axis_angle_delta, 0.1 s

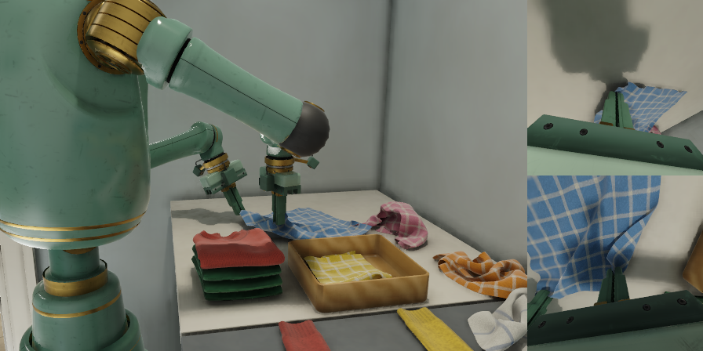R 442 -124 851, 0 0 -100, -9 -100 0, 2. L 431 31 836, 31 -28 -91, 95 3 32, 2. Base. Camera -233 -977 1222, 58 78 -24, 81 -59 1

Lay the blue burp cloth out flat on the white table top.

right position: -0.5 -0.5 0.3; rotation: 0.01 -0.12 -0.99 4.0; gripper: 0.0
left position: -0.1 0.0 0.2; rotation: 0.64 -0.51 -0.57 0.9; gripper: 0.0
base: 0.0 0.0 0.0
